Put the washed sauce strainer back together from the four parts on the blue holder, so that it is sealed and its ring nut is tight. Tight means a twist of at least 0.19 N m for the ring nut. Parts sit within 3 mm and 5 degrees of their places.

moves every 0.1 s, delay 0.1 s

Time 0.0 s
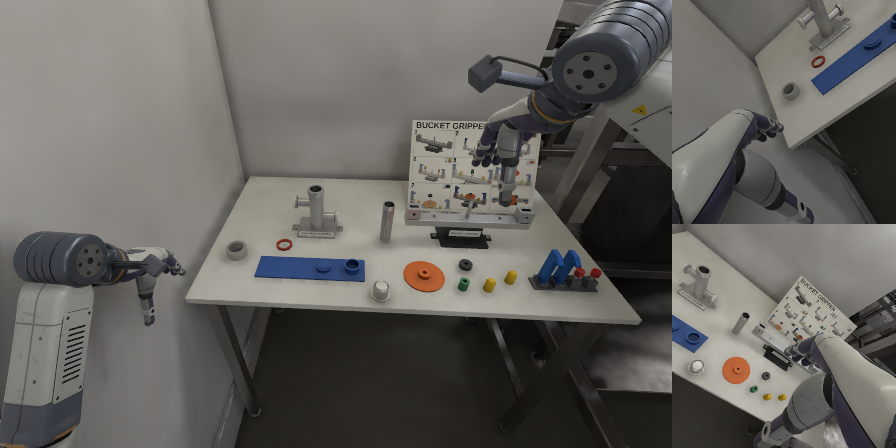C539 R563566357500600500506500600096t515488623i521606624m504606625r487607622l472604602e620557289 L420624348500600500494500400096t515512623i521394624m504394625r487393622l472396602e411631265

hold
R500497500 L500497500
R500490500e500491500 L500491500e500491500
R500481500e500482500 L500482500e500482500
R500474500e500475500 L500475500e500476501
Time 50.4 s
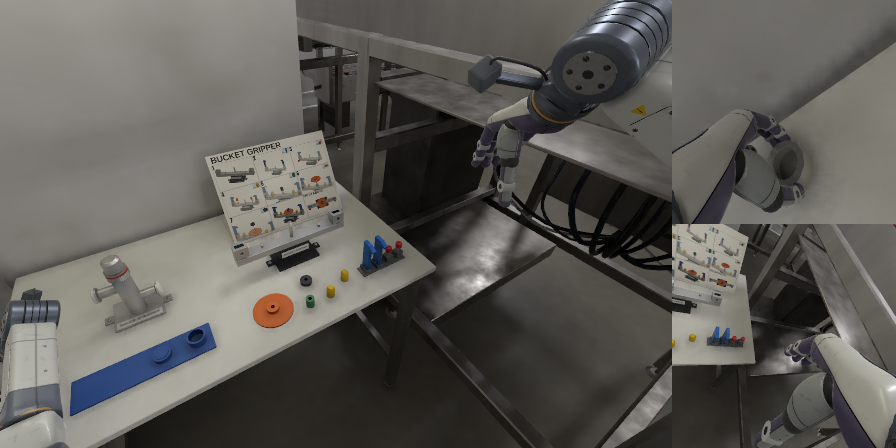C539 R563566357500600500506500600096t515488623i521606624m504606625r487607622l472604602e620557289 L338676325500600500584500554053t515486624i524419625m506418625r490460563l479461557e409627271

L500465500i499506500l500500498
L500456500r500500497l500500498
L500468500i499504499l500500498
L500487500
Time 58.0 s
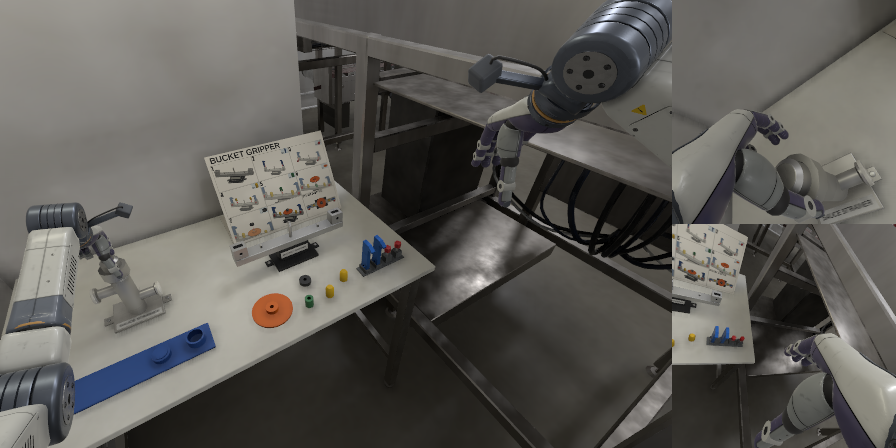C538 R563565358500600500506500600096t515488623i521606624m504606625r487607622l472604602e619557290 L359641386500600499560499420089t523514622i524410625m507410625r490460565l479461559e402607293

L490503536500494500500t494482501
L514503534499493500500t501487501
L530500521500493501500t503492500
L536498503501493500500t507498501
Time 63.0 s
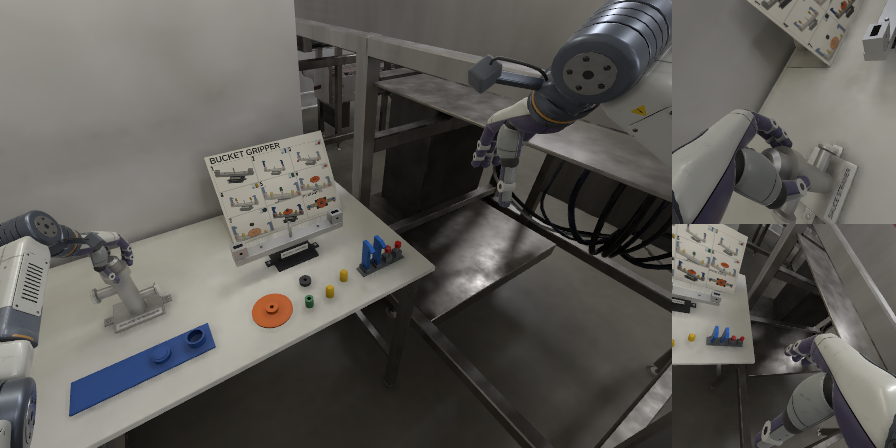C539 R563566357500600500506500600096t515488623i521606624m504606625r487607622l472604602e619557289 L370643382501600500492500400044t526483624i524427625m507422625r490457556l478458551e396608285

Lt499504500i499496500m499496500
Lt494508500i499490500m500491500r500501502l500501501
Lt490510500i499487500m500490500l501503503
Lt488510500i500488500m500495500r500501506l501502505
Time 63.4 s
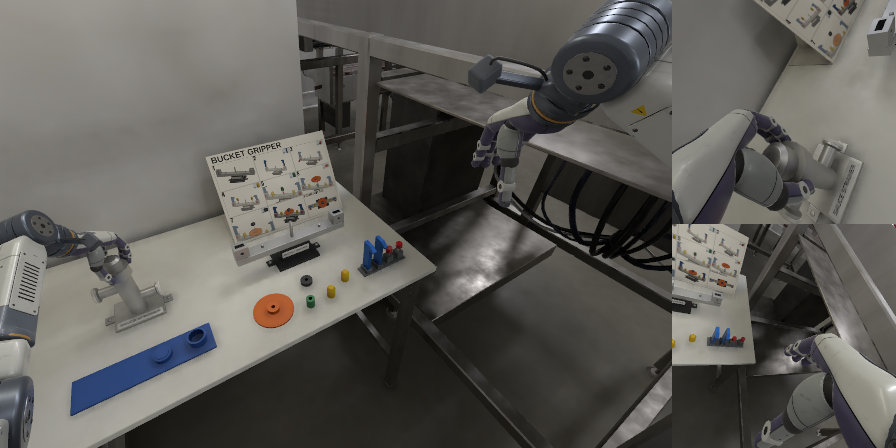C539 R563566357500600500506500600096t515488623i521606624m504606625r487607622l472604602e620557289 L369643382500600500492500400059t526490624i524417625m507414625r490459557l478459552e397608285

Lt492504500i500496500l500501503
Lt496500500i500501500l500500502
L500500500t499498500i500503500r500500502l500500502
L500490500500497500500r500500502
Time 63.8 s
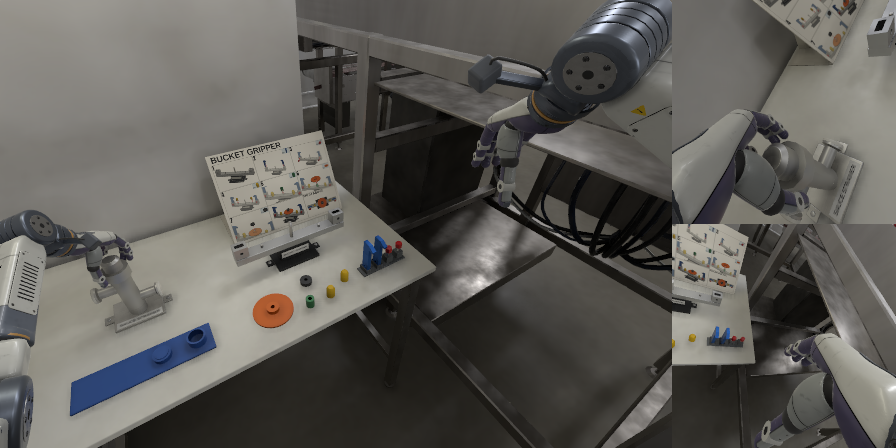C539 R563566357500600500506500600096t515488623i521606624m504606625r487607622l472604602e620557289 L369643382500600500492500400070t516496624i524410625m506411625r490460562l478461556e396608285

L500468500500491500500r500500502
L502450497500486500500r500500502l501500502
L507447492500484500500r500500502
L514456483500484500500
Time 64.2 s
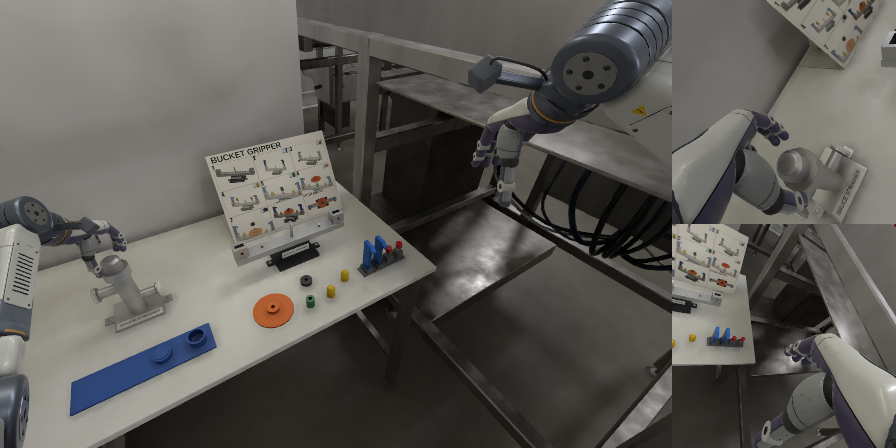C539 R563566357500600500506500600096t515488623i521606624m504606625r487607622l472604602e620557289 L369629381500600500506500400069t516495624i524412625m506411625r490460565l479461558e395607284

L522467473500484500500l500500501
L529474463499484500500
L533479458499484500500
L529484464499487500500
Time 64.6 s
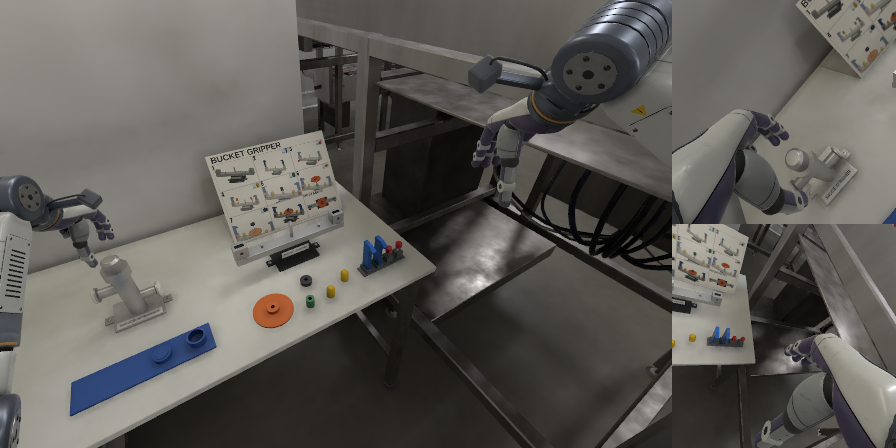C539 R563566357500600500506500600096t515488623i521606624m504606625r487607622l472604602e620557289 L379616370500600500528501404069t516495624i524412625m506411625r490460566l479461559e395613277

L517492479499493499500
hold
L500502501499500499500
hold
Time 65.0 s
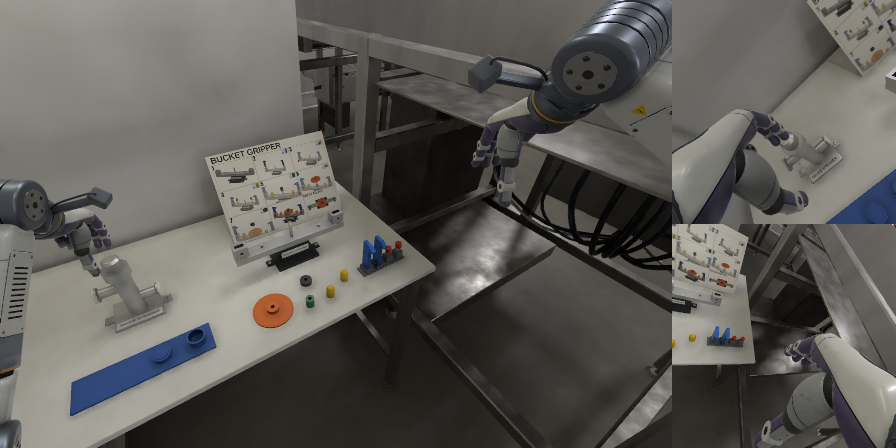C539 R563566357500600500506500600096t515488623i521606624m504606625r487607622l472604602e620557289 L384613363500600500537500407069t516495624i524412625m506411625r490460566l479461559e395615275

L499502502
L492510510
L483521522
L477529530
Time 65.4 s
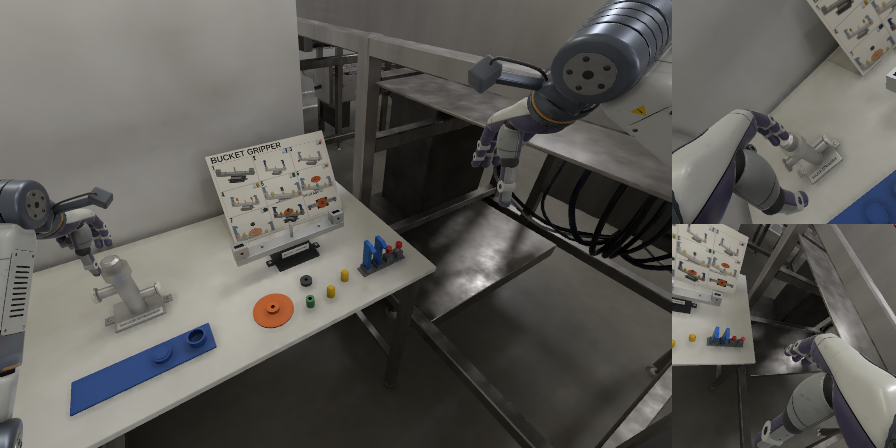C539 R563566357500600500506500600096t515488623i521606624m504606625r487607622l472604602e620557289 L382615366500600500537500407069t516495624i524412625m506411625r490460566l479461559e396614277

L475532532
L477531529
L480530525
L485530519
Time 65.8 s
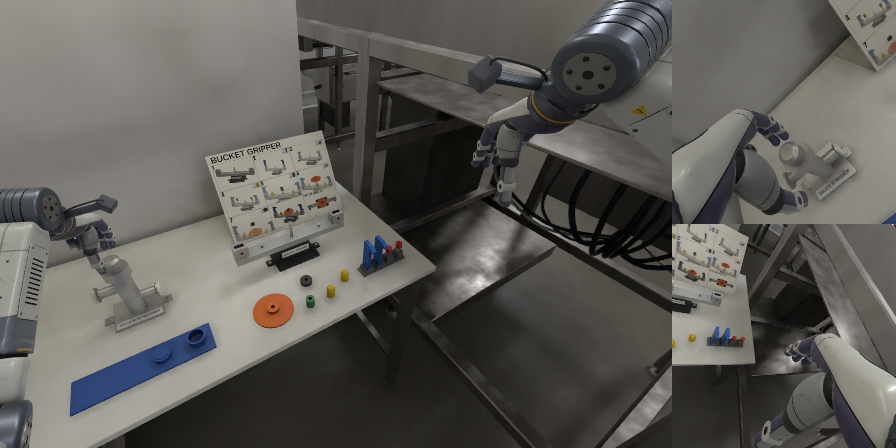C539 R563566357500600500506500600096t515488623i521606624m504606625r487607622l472604602e620557288 L373627377501600499537499407069t516495624i524412625m506411625r490460566l479461559e397612282

L488531515
L493531509
L496530505500500501500
L499521501
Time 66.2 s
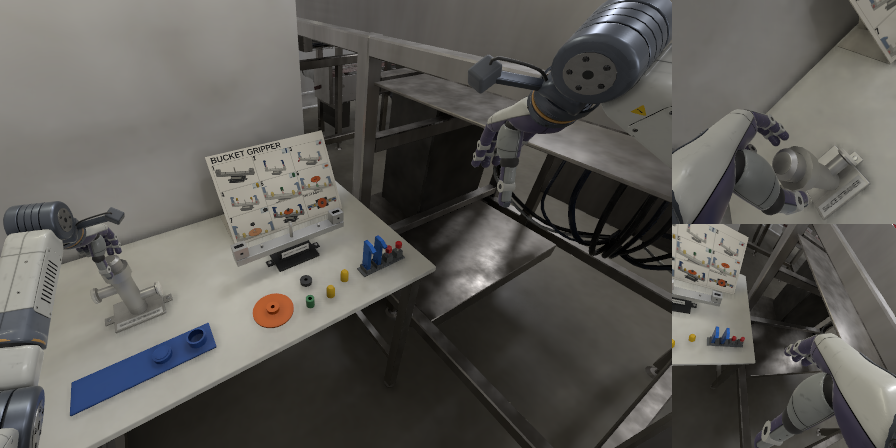C539 R563566357500600500506500600096t515488623i521606624m504606625r487607622l472604602e620557289 L369640382501600499537499407069t516495624i524412625m506411625r490460566l479461559e399612283

hold
hold
hold
hold
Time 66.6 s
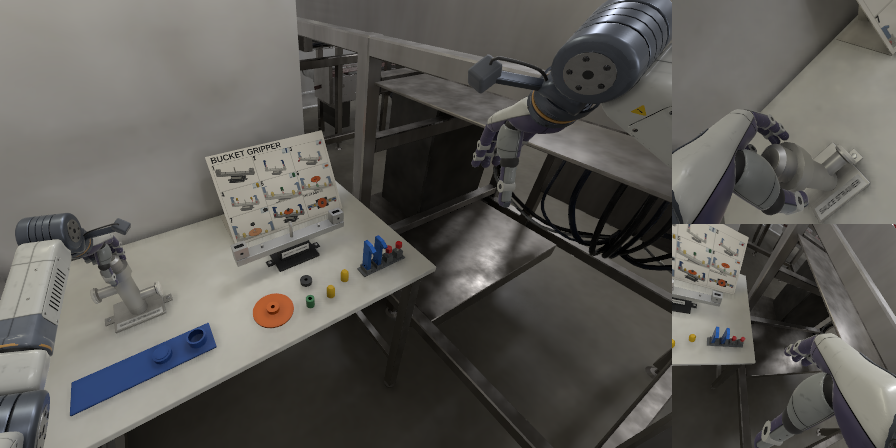C539 R563566357500600500506500600096t515488623i521606624m504606625r487607622l472604602e620557289 L369643383500600499537499407069t516495624i524412625m506411625r490460566l479461559e400613283

Lt499489500i500510500m500511500
Lt499488500i500512500m500512500
Lt500488500i500511500m500512500
Lt500501500i500508500m500508500
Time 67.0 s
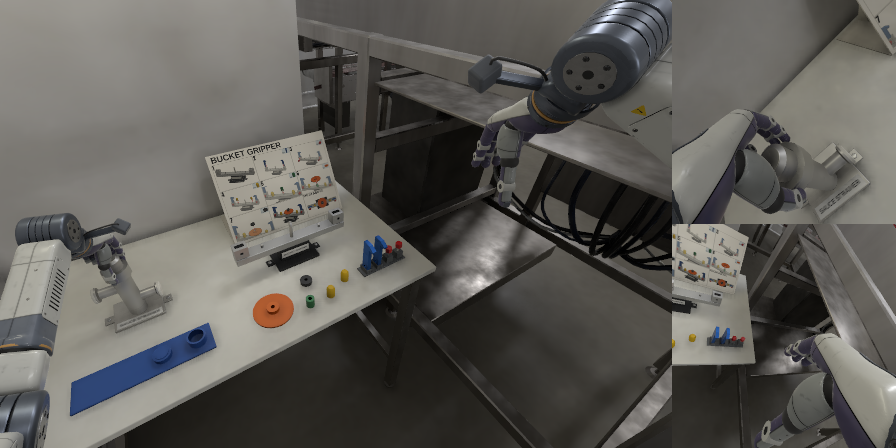C539 R563566357500600500506500600096t515488623i521606624m504606625r487607622l472604602e620557289 L369643382500600499537499407054t515490625i524421626m506421625r490460566l479461559e400613283

Lt500492500i500503500m500503499r500500499l500500499
Lt501480498i499506499m500507498r500500497l500500498
Lt502470495i499509498m499510496l501500497
Lr500500497
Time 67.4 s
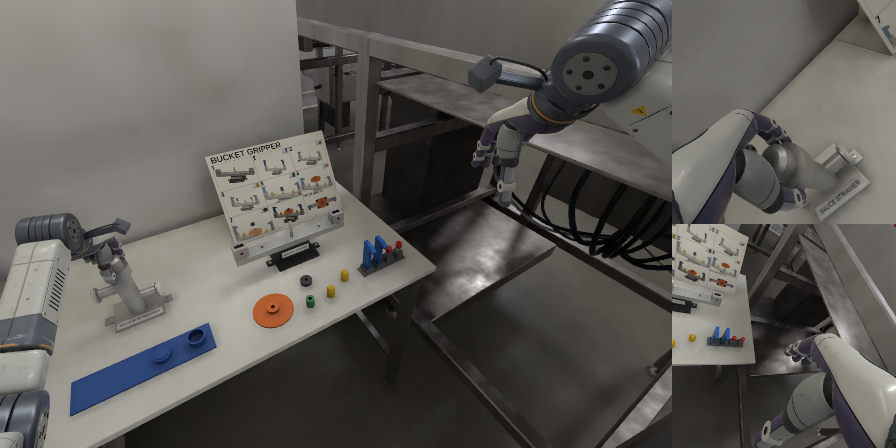C539 R563566357500600500506500600096t515488623i521606624m504606625r487607622l472604602e620557289 L369643382500600499537499407053t515490625i524423626m506422625r490460564l478461558e400613283

L500500501500506500500t502471495i499513498m500513497r500500497l501499497
L500500501500519500500m500514497r500500497
L500499501501524500500r500500497l500500498
L501499501501517500500t498472495m500512497r500499497l500500498
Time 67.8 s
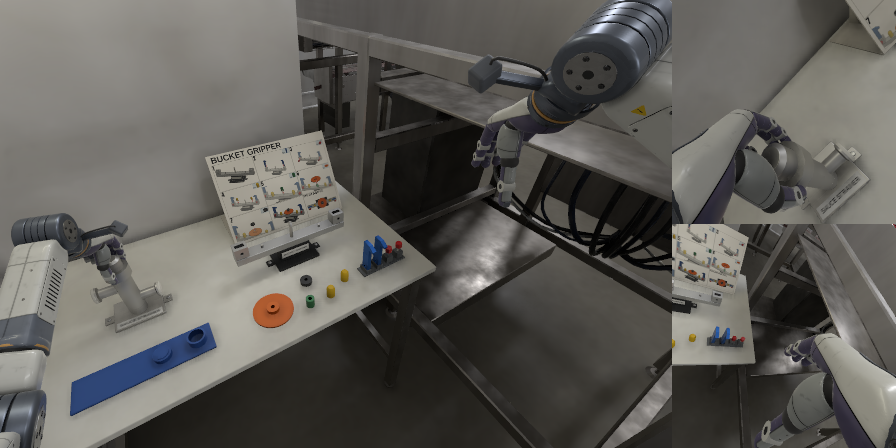C539 R563566357500600500506500600096t515488623i521606624m504606625r487607622l472604602e620557289 L369643382499600499522499403051t519489625i523422626m505424625r490460561l479460555e397611283

Lt494472495m501511497l500500498
Lt492471494i499514497r500499498l500499498
hold
Lt495477497i500512498m501508498
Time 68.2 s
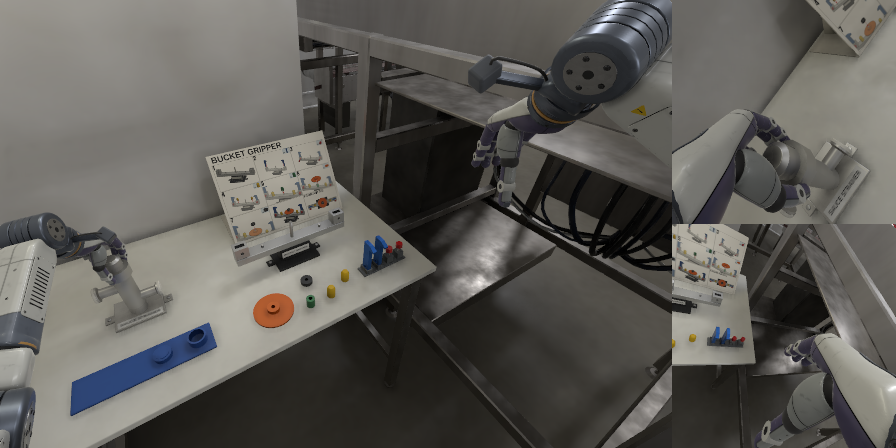C539 R563566357500600500506500600096t515488623i521606624m504606625r487607622l472604602e620557289 L368643382499600500514500401051t521489625i523422625m505425625r490459558l479460552e397610283

Lt497491500i500504500m501503500
Lt500501500i500499500m500499500r500500501l500501501
Lt500503500i500497500m500497500
L502500501t501504500i500495500m500496500
Lt498507500i500490500m501488500r500500502l500500502
